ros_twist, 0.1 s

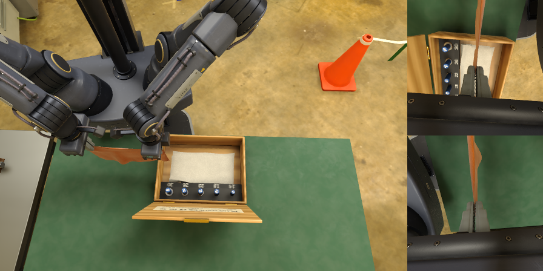R 286 -125 245, 0 -1 -100, 97 -26 0, 2. L 346 84 246, 0 -1 -100, -97 26 0, 2. Base. Camera 629 169 1002, -37 7 -93, 22 98 -1

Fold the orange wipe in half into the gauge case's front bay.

right_twist: {linear: {x: -0.007, y: 0.236, z: 0.013}, angular: {x: 0.00, y: 0.00, z: 0.00}}
right_gripper: {position: 0.000}
left_twist: {linear: {x: -0.007, y: 0.236, z: 0.006}, angular: {x: 0.00, y: 0.00, z: 0.00}}
left_gripper: {position: 0.000}
cmd_vel: {linear: {x: 0.000, y: 0.000}, angular: {z: 0.00}}
